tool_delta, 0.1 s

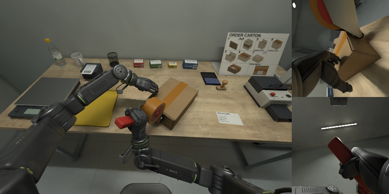R -72 327 235, -59 -36 72, 50 -87 -3, 0, tips 9 45 90, 20 29 69, 3 27 68, -6 20 66, -17 33 84. L 18 463 448, 35 85 39, -89 17 43, 72, tips 13 3 104, 18 -82 105, 3 -81 105, -11 -82 103, -23 -83 89. Base. Head 0 49. Camera 1453, 0 75 66, 100 0 0

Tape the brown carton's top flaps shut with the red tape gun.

R516486494500505486500t498522480i500497494m502496499r500499497l501500500 L502502507497501501485t500500500i503509502m500501500r500500500l500500500 B500500500 E500500
